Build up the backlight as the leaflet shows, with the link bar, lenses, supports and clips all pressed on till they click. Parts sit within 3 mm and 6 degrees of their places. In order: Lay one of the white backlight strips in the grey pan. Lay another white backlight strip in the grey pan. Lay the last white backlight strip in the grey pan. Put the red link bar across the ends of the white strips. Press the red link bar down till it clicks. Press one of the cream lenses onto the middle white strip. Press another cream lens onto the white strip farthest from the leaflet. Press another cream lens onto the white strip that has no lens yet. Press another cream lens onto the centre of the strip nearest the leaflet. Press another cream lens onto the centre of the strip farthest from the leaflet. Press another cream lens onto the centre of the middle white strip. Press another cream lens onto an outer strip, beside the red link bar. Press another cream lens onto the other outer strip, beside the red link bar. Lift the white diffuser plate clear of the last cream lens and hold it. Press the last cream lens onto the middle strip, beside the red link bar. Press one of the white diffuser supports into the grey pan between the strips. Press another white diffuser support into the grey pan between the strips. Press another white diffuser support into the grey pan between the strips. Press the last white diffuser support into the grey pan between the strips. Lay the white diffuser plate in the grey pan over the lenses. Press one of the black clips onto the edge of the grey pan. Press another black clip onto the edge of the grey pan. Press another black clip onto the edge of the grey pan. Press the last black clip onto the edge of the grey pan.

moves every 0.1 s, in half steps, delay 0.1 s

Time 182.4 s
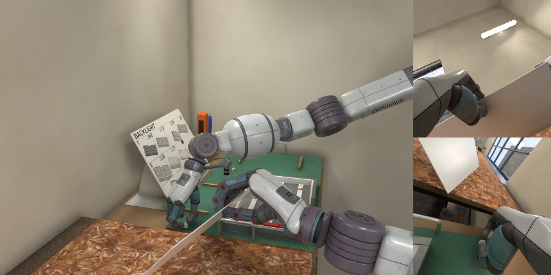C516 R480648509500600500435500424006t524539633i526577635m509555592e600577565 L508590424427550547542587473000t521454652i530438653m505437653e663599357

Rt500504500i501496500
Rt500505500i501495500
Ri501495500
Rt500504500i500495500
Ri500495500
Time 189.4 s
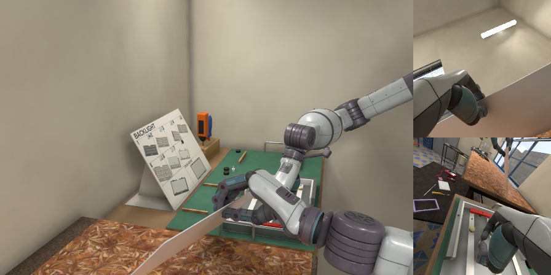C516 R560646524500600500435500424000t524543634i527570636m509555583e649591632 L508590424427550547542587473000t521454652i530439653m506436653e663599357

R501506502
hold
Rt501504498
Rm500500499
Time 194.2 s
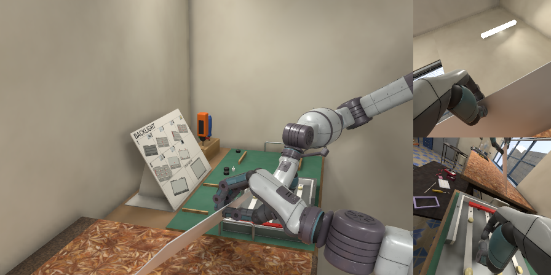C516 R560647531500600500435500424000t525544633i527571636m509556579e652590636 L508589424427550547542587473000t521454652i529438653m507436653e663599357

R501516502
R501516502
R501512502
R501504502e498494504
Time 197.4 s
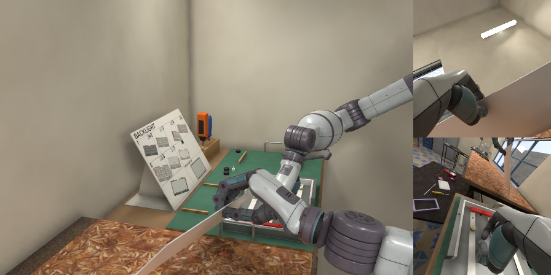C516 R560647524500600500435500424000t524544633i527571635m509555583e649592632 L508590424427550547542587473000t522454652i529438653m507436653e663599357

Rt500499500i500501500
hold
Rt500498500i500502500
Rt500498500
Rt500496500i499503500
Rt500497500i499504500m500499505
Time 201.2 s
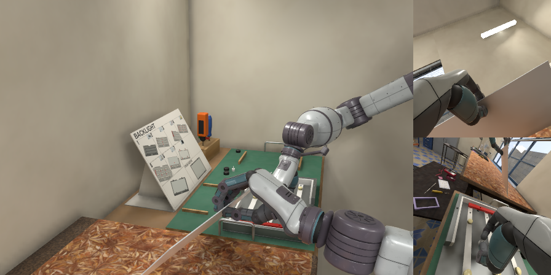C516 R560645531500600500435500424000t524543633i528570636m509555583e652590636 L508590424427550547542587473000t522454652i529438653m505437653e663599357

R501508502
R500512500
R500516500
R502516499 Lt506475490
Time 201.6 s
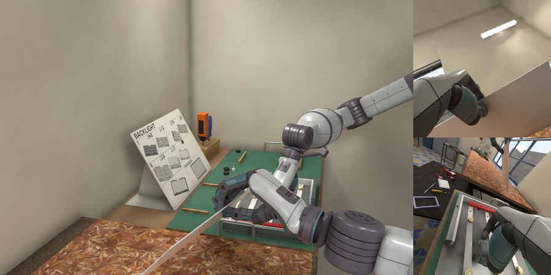C516 R560647531500600500435500424000t524543633i528570635m509555583e652590636 L508589424427550547542587473000t522454652i529438653m505437653e663599357

R503516500t500505499i500496499
R503510500i500496498m500500498
R502502499i501495498m500500497
R500500500t501506499m500501497
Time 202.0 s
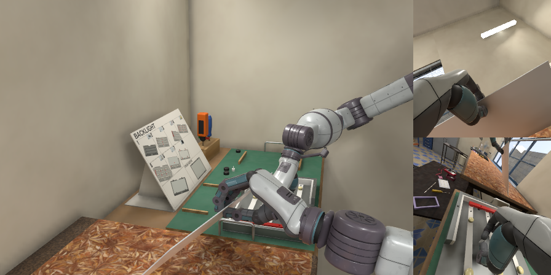C516 R560647531500600500435500424000t523543633i527571635m509555582e652591636 L508590424427550547542587473000t522454652i529438653m505437653e664599357

R500500500i501494497
hold
Rt501506498m500500499
hold
Rt501503499i501497499
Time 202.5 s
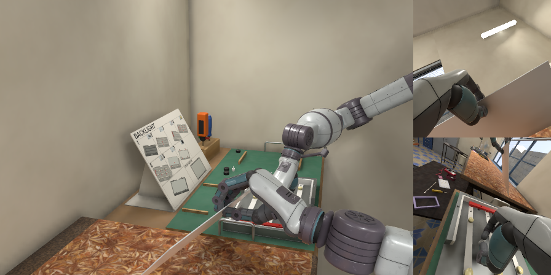C516 R560647531500600500435500424000t523543633i527571636m509556579e652591636 L508589424427550547542587473000t522454652i529438653m505437653e663599357

Rt501500500i501500500m500500501
Rt500499500i500501500
hold
Rt500498500i499502500
Rt500498500
Rt500495500i499504500
Rt500497500i499505500m500499504
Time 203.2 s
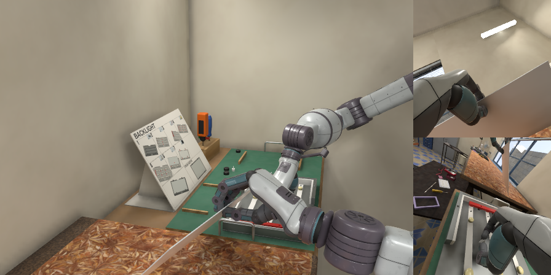C516 R560647531500600500435500424003t524541633i527573636m509556580e652591636 L508590424427550547542587473000t522454652i529438653m505437653e663599357

Rt500499500m500499508
Rm500498509 Lt505475490i499520490
R500486500m500500507e496488505
R500464500m500500505e491480509
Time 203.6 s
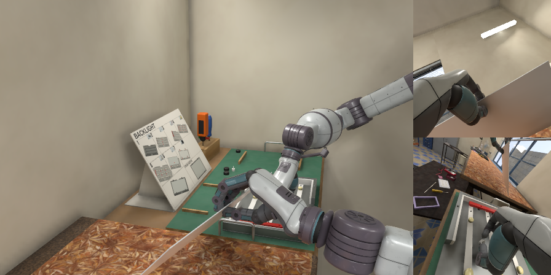C516 R560647531500600500435500424006t523539633i526577636m509554588e652591636 L508589424427550547542587473000t522454652i530438653m505437653e663599357

R495444513500496500500t501500500
R488440535500490500500m500500502
R476448563500484500500
R468468586499480498500
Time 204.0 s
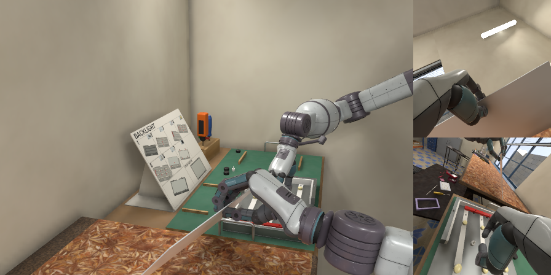C516 R558635536499600500439500421006t524539633i526578636m509554592e651585639 L508589424427550547542587473000t522454652i531438653m505437653e663599357

R464488599499480498500
R461498601499478498500 Li498521489
R461502601499476498500
R459500602502476499500
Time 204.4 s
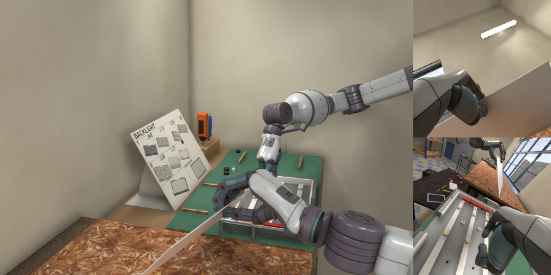C516 R550633556500600499452499412006t524539633i526578636m509554592e653577645 L508589424427550547542587473000t522454652i529438653m505437653e663599357

R460500599502478499500
R462500598500476500500 Li500520490
R461500601500476500500e477482495
R461500601502476499500
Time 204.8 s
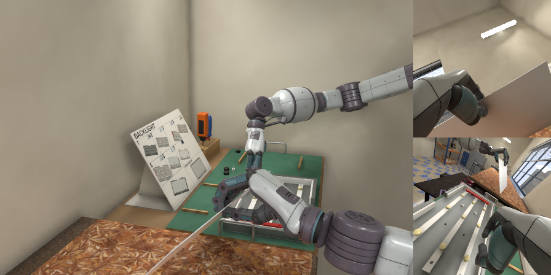C516 R542633578500600499469499405006t524539633i526578636m509554592e651575645 L508590424427550547542587473000t522454652i530438653m505437652e664599357

R462500598503476500500 Lt504475490i498521489
R461502598503476500500
R461498601502476499500
R461500601503476498500
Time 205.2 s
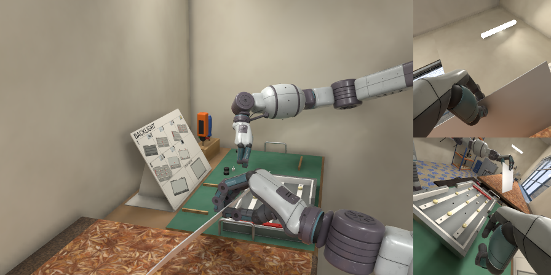C516 R534633600499600498486498401006t524539633i526578636m509554592e644571642 L508590424427550547542587473000t522454652i530438653m505437652e664599357

R462506598504478499500
R464514594504480499500
R469526578504484499500
R478538555504488499500
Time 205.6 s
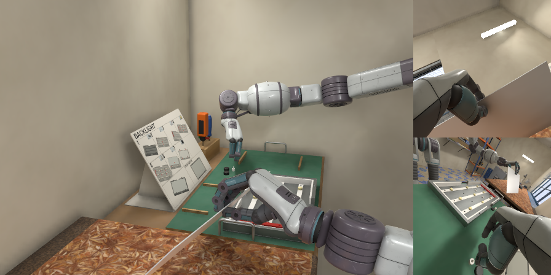C516 R526635620500600498502498400006t524539633i526578636m509554592e631567633 L508590424427550547542587473000t522454652i530438653m505437652e663599357

R487538531504492499500
hold
R500504503504498499500
R501500502
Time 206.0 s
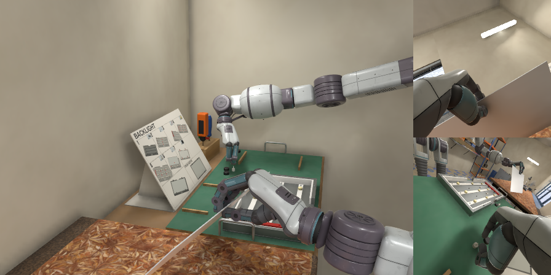C516 R524640626500600498507498400006t524539633i526578636m509554592e621565624 L508590424427550547542587473000t522454652i530438653m505437652e663599357

hold
hold
hold
R506502498
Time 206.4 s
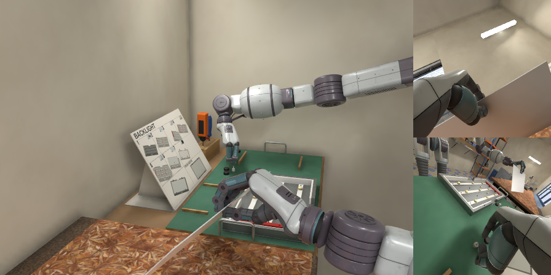C516 R524640626500600499507499400006t524539633i526578636m509554592e621564624 L508590424427550547542587473000t522454652i530438653m505437652e664599357

R510508498
R509520499e509506509
R502528499e498506497
R499528498e494508487
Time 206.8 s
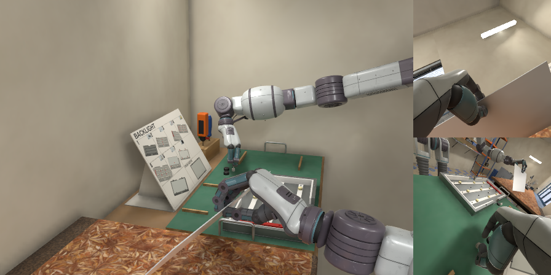C516 R525643626500600500507500400006t524539633i526578636m509554592e622566625 L508590424427550547542587473000t522454652i530438653m505437652e663599357

R499524498e494506487
R500516500e496502491
R503510500e498504494
R501504502
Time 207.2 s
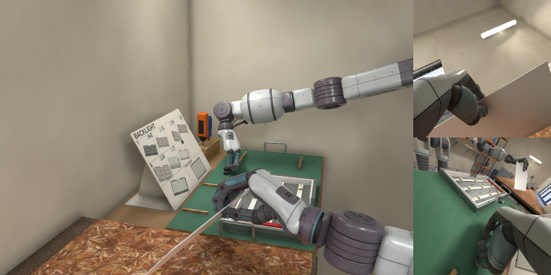C516 R525648625500600500507499400006t524539633i526578636m509554592e621567623 L508590424427550547542587473000t522454652i530438653m505437652e663599357

hold
hold
hold
Rt500502500i501498499
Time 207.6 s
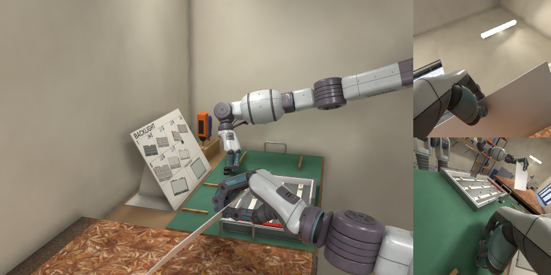C516 R525648626500600499507499400006t524539633i526578636m509554592e620567622 L508590424427550547542587473000t522454652i530438653m505437652e663599357

Rt500505500i501494500
hold
Ri500495500
Rt500503500i501495500 Lt503475490
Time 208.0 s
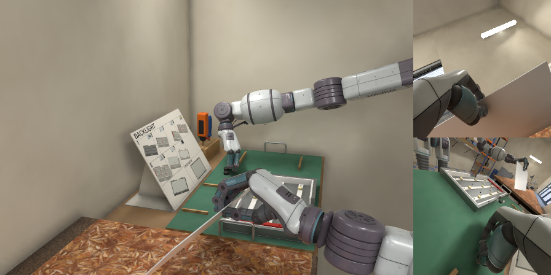C516 R525648626500600500507500400000t524543633i527572636m509554592e620567622 L508590424427550547542587473000t522454652i530438653m505437652e663599357

Rt500499499i500498499
Rt500501498i500497498m500500498
Rt500502498m500499496
R500498500t501505499i501496499
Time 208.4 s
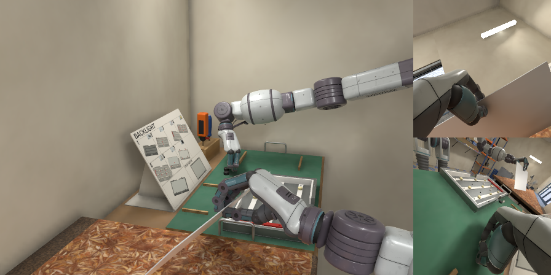C516 R525648626500600500507500400000t524542633i527571635m509554591e620567622 L508590424427550547542587473000t522454652i530438653m505437652e663599357

R500494500m500500496
R500486500t500503499i500498499m500500496
R500468500m500500496
R502450496m500501497
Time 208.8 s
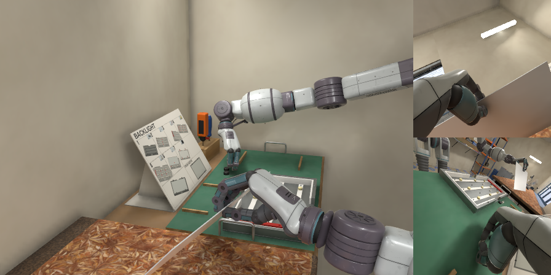C516 R525646625500600500507500400000t524543633i527571636m509554586e621567623 L508590424427550547542587473000t522454652i530438653m505437652e663599357

R512446475500502500500
R524454447500504500500
R535470424500504500500i501497499e562514554
R538482412498506501500t501504498i501496498m500500499e557516543
